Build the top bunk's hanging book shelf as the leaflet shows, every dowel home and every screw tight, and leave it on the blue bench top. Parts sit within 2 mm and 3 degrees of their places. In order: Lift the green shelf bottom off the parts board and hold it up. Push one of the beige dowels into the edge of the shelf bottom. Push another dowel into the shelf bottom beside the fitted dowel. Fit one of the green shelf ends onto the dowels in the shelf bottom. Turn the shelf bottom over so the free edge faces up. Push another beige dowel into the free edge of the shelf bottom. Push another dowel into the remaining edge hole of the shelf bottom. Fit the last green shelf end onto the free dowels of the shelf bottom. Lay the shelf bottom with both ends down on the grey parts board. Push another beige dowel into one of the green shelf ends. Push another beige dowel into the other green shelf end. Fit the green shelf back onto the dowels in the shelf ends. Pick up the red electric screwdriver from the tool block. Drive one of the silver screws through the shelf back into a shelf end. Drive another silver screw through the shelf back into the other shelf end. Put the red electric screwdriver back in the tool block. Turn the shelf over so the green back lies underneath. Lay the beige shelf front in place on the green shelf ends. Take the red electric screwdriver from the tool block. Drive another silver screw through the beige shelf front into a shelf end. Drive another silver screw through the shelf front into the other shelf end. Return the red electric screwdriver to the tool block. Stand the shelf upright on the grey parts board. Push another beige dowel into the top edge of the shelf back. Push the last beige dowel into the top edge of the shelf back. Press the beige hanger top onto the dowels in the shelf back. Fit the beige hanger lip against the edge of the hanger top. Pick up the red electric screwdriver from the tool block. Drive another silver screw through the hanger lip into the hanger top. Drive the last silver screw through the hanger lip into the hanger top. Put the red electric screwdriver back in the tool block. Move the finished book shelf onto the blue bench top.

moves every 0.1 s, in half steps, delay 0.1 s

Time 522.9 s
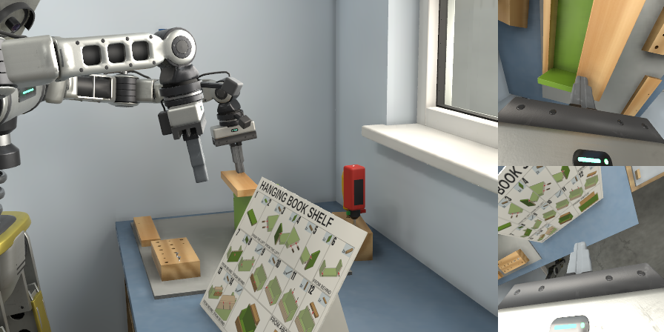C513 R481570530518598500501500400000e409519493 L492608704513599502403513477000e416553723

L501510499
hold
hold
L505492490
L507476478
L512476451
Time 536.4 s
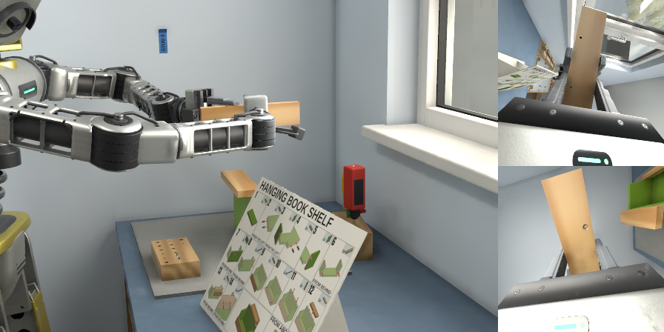C513 R502559635495500600500600500049e444556542 L493559629579499438499400500049e414550725

R500498500500500500490
R500498500501500501490
hold
hold
L499500501500500500523
hold
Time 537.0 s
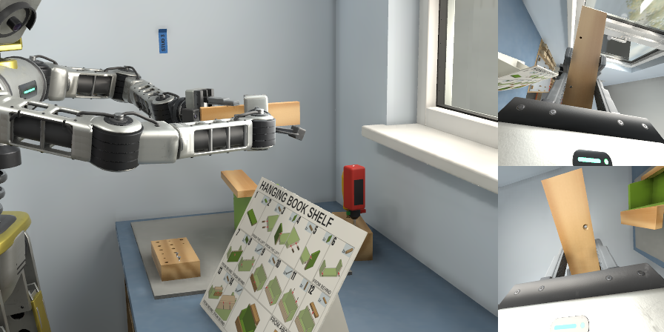C513 R502559635495500600500600500049e444556542 L493559629579500438500400500052e414550725

R499500499500500500500
hold
hold
hold
L497500503
L480500516
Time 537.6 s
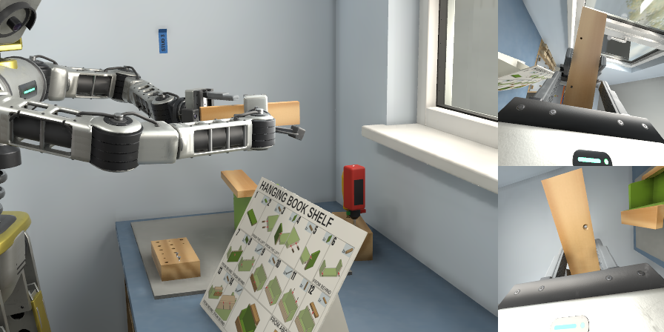C513 R502559635495500600500600500049e444556541 L493559629579500438500400500072e414550725

L461500531
L451500545504502499500
L458502552513506499508
L490506548528512496500
L524508541541516495500
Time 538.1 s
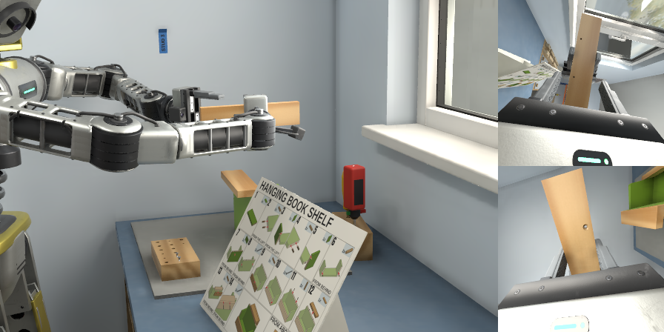C513 R502559635495500600500600500049e444556541 L483560640577504436499400493080e400546734

L541506536546516493500
L541504536546518493500
R500500500 L541506538547518492500
L549508547553520492500
L554510553560520491500
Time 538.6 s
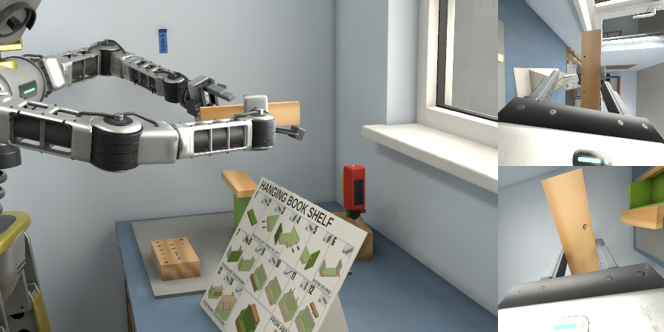C513 R502559635495500600500600500049e444556541 L494561650567527431487412453080e404526731

L554510556563522491500
L549512556563524491500e534462466
L537522553558530493500e532494476
L522538548555536495500e532518484
L501550543551542496500e524524491
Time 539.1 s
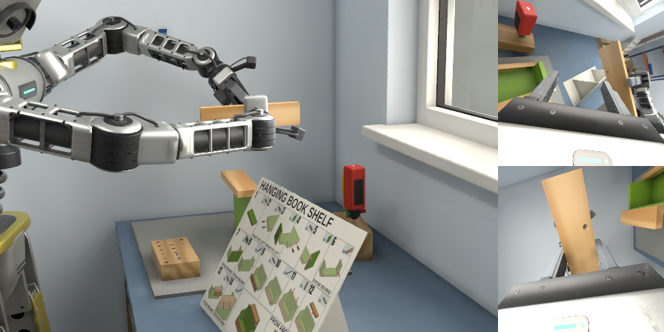C513 R502559635495500600500600500049e444556541 L506566664554559440464451420080e412518723

L484560539545546499500
L473566536542552502500
L469570534541554503500
L466572534538554503500
L465570535538554503500
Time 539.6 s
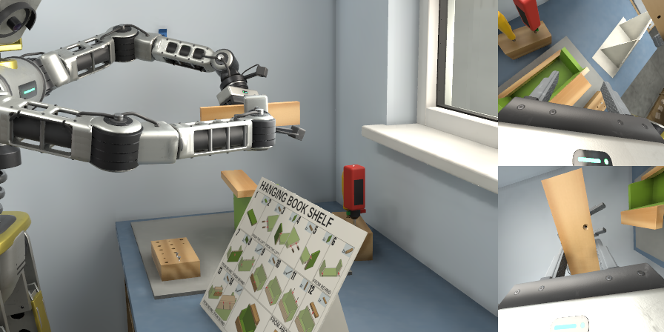C513 R502559635495500600500600500049e444556541 L501583674528582451428484432080e418524720

L466570537539552504500e520518487
L469566537538550503500
L473558533532544503500
L479546527527536503500
L485534519518526502500
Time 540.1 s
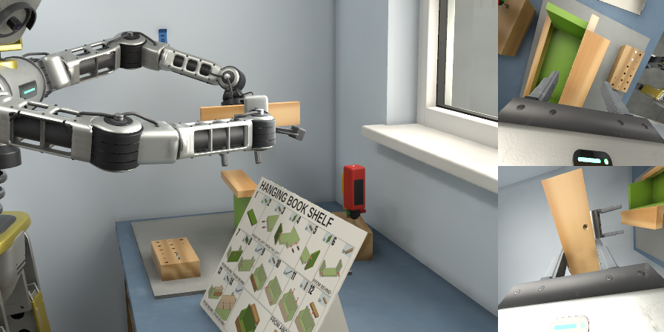C513 R502559635495500600500600500049e444556542 L493600684508596472405498468080e422527717

L491524511513516502500
L497512506
hold
hold
hold
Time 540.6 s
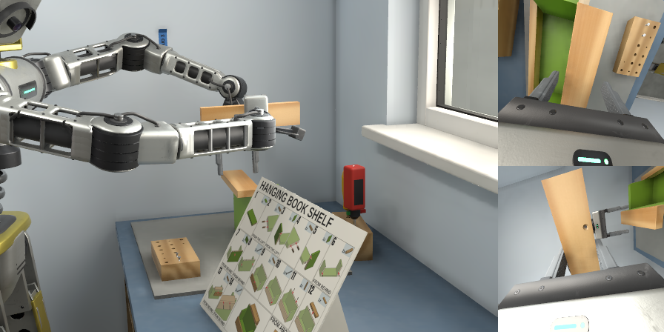C513 R502559635495500600500600500049e444556542 L491605686504598480403500478080e423528716

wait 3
L503516497
L505532493500500497500
L505544490
L502546490
L502544490
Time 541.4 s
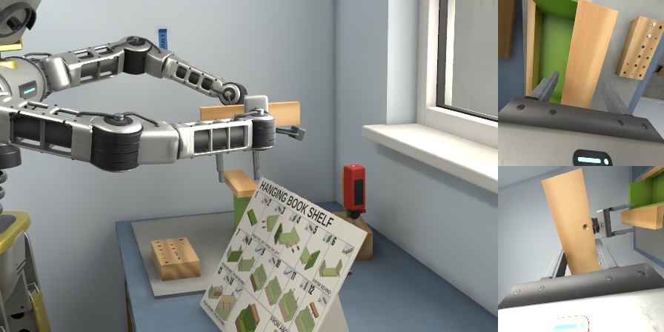C513 R502559635495500600500600500049e444556542 L492612684505598480403501478080e425532715

L503540492
L502524496
L500508500500500500460
L500500500500500500460
L500500500500500500460
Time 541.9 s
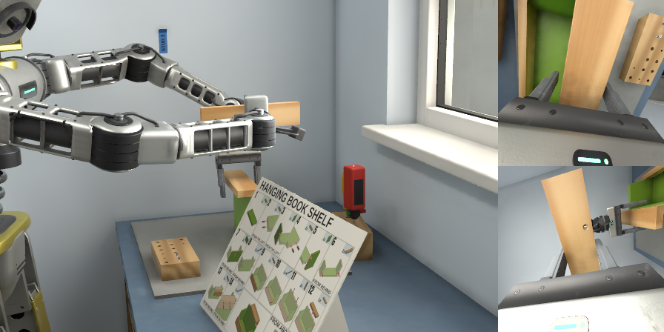C513 R502559635495500600500600500049e444556542 L492618683505598480403501478065e427535714

L501500499500500500460
L501500499500500500490
L501500499500500500490
L500500500500500500490
hold
L500498500
L500486500
L499474499
